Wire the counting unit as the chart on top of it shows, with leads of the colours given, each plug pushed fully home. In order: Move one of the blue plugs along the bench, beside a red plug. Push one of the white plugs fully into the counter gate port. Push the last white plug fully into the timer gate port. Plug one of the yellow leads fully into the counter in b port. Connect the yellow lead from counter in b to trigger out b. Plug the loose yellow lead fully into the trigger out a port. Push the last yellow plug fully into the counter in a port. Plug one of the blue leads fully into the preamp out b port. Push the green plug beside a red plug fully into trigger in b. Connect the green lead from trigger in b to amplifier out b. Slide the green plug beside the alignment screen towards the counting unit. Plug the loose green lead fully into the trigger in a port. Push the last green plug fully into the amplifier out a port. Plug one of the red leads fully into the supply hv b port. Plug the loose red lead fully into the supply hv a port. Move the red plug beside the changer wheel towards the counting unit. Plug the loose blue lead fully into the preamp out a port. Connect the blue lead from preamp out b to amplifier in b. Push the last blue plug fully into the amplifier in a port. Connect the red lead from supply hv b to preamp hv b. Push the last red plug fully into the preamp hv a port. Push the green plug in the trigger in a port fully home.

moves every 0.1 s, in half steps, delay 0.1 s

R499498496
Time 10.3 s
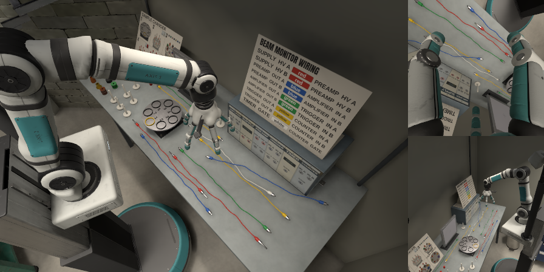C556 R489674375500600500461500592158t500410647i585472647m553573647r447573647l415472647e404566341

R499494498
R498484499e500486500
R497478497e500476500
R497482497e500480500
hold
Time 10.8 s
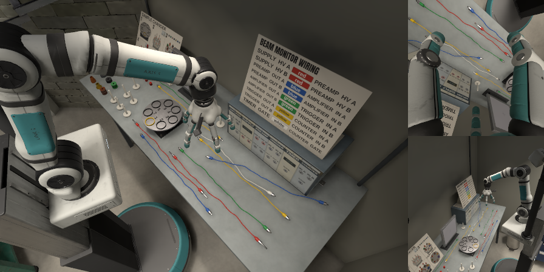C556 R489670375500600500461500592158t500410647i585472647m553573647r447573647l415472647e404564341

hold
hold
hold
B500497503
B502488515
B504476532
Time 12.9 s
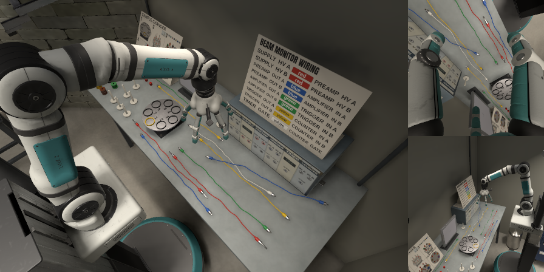C556 R491670383500600500433500575158t500410647i585472647m553573647r447573647l415472647e420563324

R499498496499500498500
R497498497498506492500t500504500i496501500m498497500r502497500l504501500
R497500497495510483500t500507500i493502500m496494500r504494500l507502500
R497502497493514475500t500510500i491503500m494492500r506492500l509503500
R495506495494518473500t500510500i490503500m494492500r506492500l510503500
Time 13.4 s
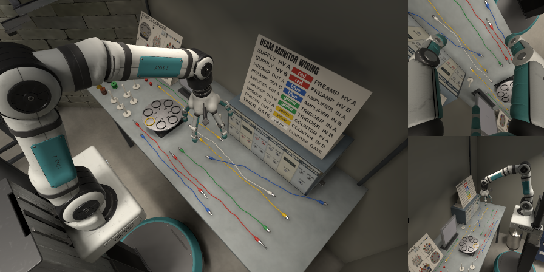C556 R491670383509600497438508578153t500415647i580474647m550568647r450568647l420474647e418562324

R494512493498518471500t500509500i490504500m494491500r506491500l510504500
R491518492500518471500t500507500i490504500m494491500r506491500l510504500
R491520492504516472500t500505500i490504500m494491500r506491500l510504500
R491524492507516473500t500505500i490503500m493491500r507491500l510503500
R488528489508514477500t500506500i489503500m493491500r507491500l511503500
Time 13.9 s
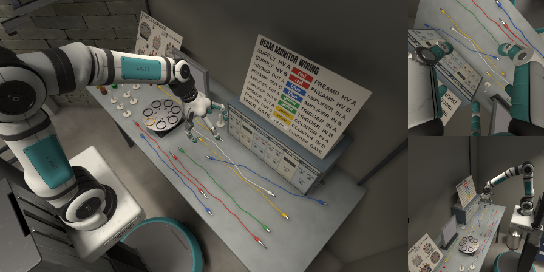C556 R490675382534594493456523587124t500428647i565479647m541555647r459555647l435479647e413561321

R488532487509514479500t500507500i489503500m493491500r507491500l511503500
R488538487512512482500t500508500i489503500m493491500r507491500l511503500
R487542485515512485500t500509500i489504500m493491500r507491500l511504500
R487546483516512491500t500509500i489504500m493491500r507491500l511504500
R486552481515512496500t500509500i489504500m493490500r507490500l511504500
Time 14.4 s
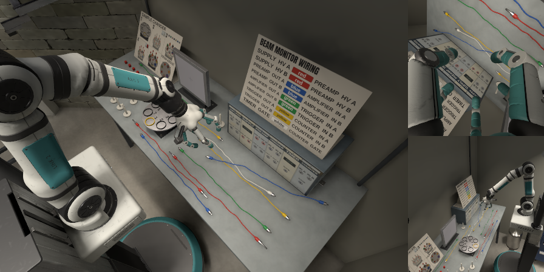C556 R486687379549587498472518594091t500440647i548484647m530541647r470541647l452484647e412561322

R484556480514514498500t500509500i489504500m493490500r507490500l511504500
R481560478515514502500t500510500i488504500m493490500r507490500l512504500
R481564476516514506500t500510500i488504500m493490500r507490500l512504500
R482568474515516510500t500511500i489503500m495494500r505494500l511503500
R481574476514518513500t500511499i494502499m496495499r504495499l506502499
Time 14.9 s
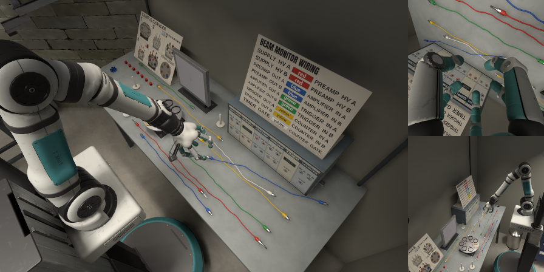C556 R482702374547588503483506598062t500454647i534489647m521529647r479529647l466489647e416562326

R481572478513520515500t500512499i496501499m497496499r503496499l504501499
R489544484507512510500t500512500
Rt500503499i493502498m496494498r504494498l507502498
R499500496t500512494i479507490m487482490r513482490l521507490
Rt500501500i500500501m500500501r500500501l500500501
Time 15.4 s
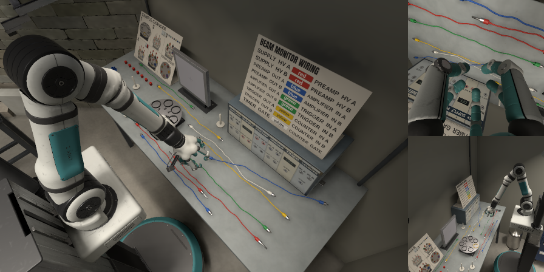C556 R479714371540591504494498600042t500468646i526492646m516522646r484522646l474492646e424566334

R499498498t500505499i496501499m498497499r502497499l504501499
Rt500511496i490503494m494491494r506491494l510503494
Rt500498501i507498502m504506502r496506502l493498502
R502500499502502501500t500496503
R505500509505502503500
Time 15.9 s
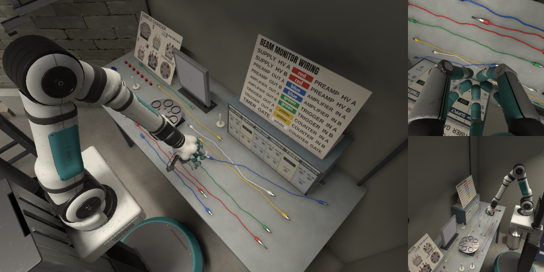C556 R479714371540591505494497600031t500473645i521493644m513518644r487518644l479493644e424566334

R510502520507502502500
R518506532511502503500
R523508543516504506500
R525508551521506509500
R527510559524506510500
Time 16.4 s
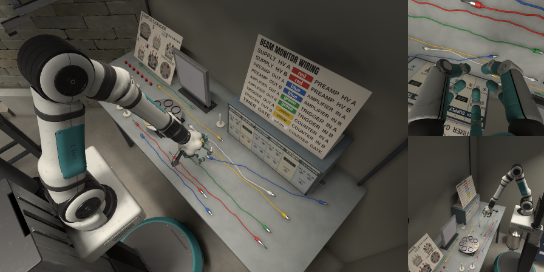C556 R483716382536592515498485599042t500470647i527491646m517524646r483524646l473491646e429568338

R531512566525506514500
R532514570528506517500
R535514571528506519500
R534516569527508523500
R533518565527508528500
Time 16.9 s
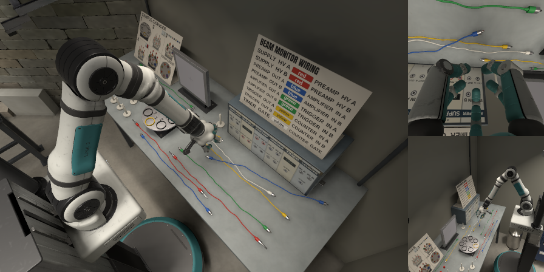C556 R491721400525591533508464593042t500470647i528491646m517524646r483524646l472491646e438574343

R531520558523508531500
R531522549520508534500
R526526540517506539500
R523530529515506539500
R521532515510508541500
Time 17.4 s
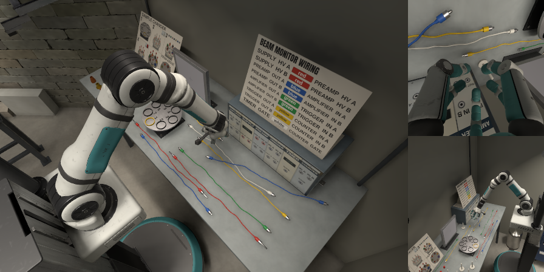C556 R498728415499587549528453584042t500470647i528491646m517524646r483524646l472491646e453587349

R518534503504508543500
R514534492499506542500
R511534480495506541500
R510534470491506540500
R508534462486504539500
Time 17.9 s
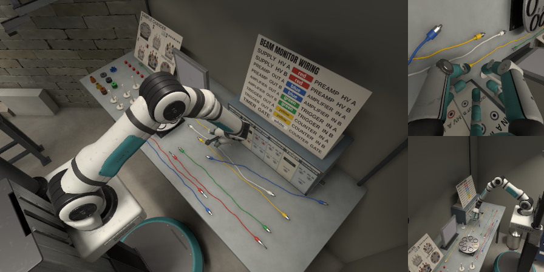C556 R502739413466580549551472581042t500470647i528491646m517524646r483524646l472491646e470607350

R506532457483504536500
R505530453482504532500
R503528451482504530500
R503524451480504526500
R501520454481504522500
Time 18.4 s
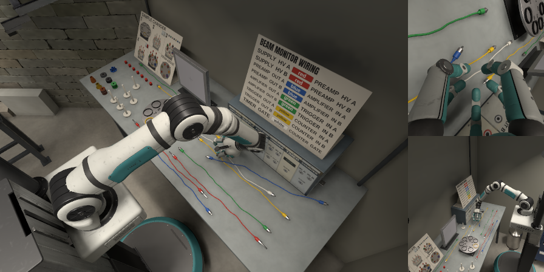C556 R502746401445574539558500581042t500470647i528491646m517524646r483524646l472491646e477620348

R501516460483502520500
R500514465485502515500
R501510473489502512500
R498506480492502509500
R499502488495500504500
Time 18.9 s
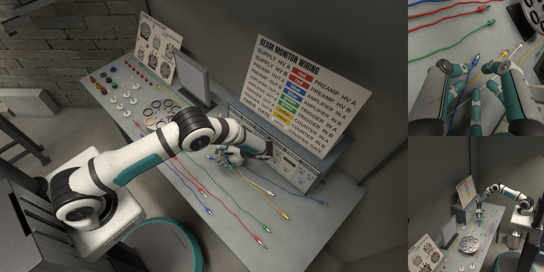C556 R503750392435570531559520578042t500470647i528491646m517524646r483524646l472491646e482629345

hold
hold
hold
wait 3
R497496497
hold
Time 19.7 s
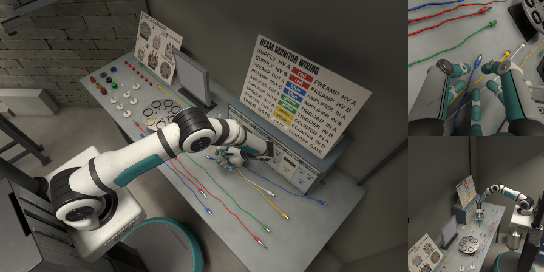C556 R503750391434570529559522578042t500470647i528491646m517524646r483524646l472491646e482630345

R499498498
hold
R496500499
R483500505
R468500513500498500500
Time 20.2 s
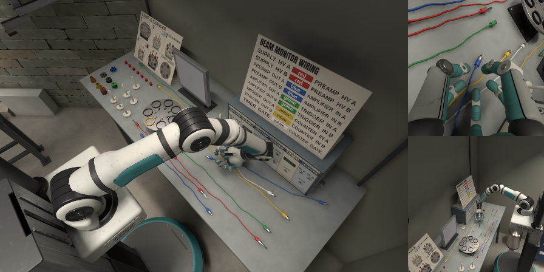C556 R501751391434570529559522578042t500470647i528491646m517524646r483524646l472491646e481630345

R461500517
R459502518500498500500
R461502515
R463502515500498500500
R468508511
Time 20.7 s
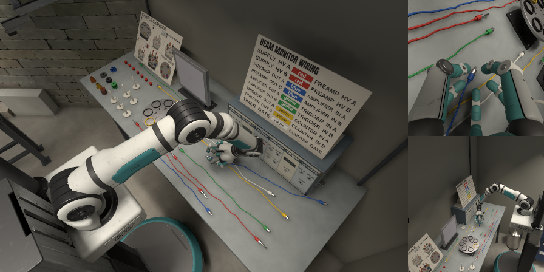C556 R491751397434570528557522579042t500470647i528491646m517524646r483524646l472491646e478626350

R479516506
R488518503
R496516501
R498512499
R499508498
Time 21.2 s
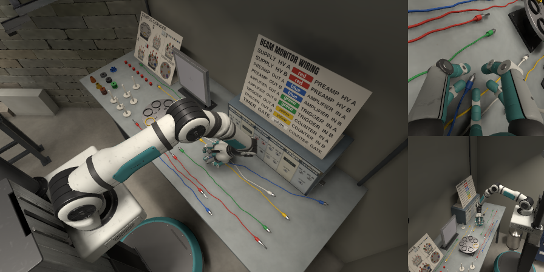C556 R488756398434570528557522579042t500470647i528491646m517524646r483524646l472491646e478628352

R499506498
Rr498500501
R497504497
Rr496501502l499500501
Rl498500501
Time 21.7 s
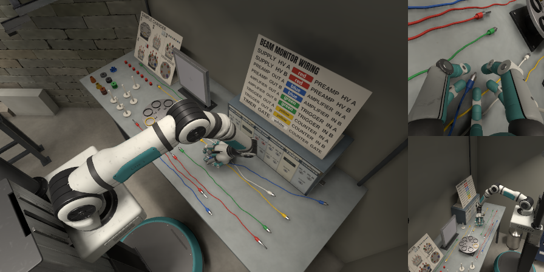C556 R488757398434570528557522579041t500470647i528491646m517524646r486523646l474491646e478629352

R496502499r495501501
Rt500503500i499500501m500499501r498499501l499501501
Rt500506500i496501501m498496501r501496501l503502501
R496504499t500509499i492502500m496494500r503493500l507503500
Rt500511500i490503500m494491500r503493500l510504500
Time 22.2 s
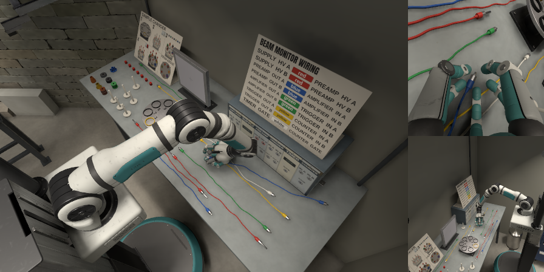C556 R488757398434570528557522579036t500474647i526492647m516522647r486521647l475491647e478629352

Rt500505500i494502500m496495500r502495500l505502500
Rt500505500i494502500m496495500r502495500l505502500
Rt500502499i496501498m498497498r501496498l504502498
Rt500505497i493502496m496494496r503493496l508504496
Rt500505498i494502497m496495497r503493497l508504496
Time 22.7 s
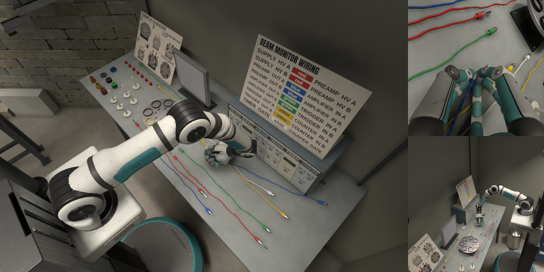C556 R488757398434570528557522579019t500483646i516495646m510514646r491516647l482492647e478630352

R499500498m497496498
R499502498r500494498
hold
Rt500496502i503499503m502503503r497498501l499504501
Ri503499502r496498501
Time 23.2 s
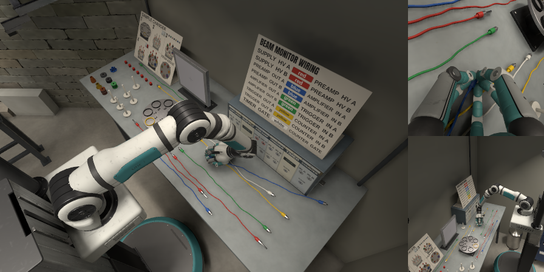C556 R488758398434569528557522579012t500487645i512496644m508510644r494515646l485491646e478630352

Ri503499502l500505501
Rt500499501r497496500
R499500498
R498502499r497495499l503505498
Rr496495499
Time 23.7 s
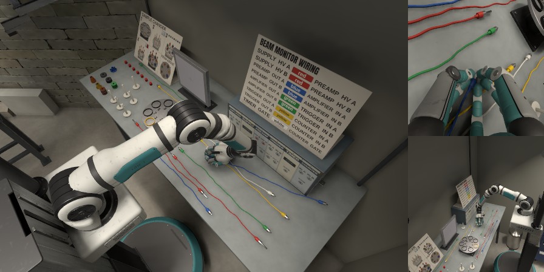C556 R488758398434570528557522579017t500484647i515495647m510513647r493516647l483492648e478630352

Rr496494499l503506498
Rr495494499
Rr495493499l503507498
hold
R499492498r494492499l503508497
R499482496t500502500i499501500m499499500r496493499l504507498
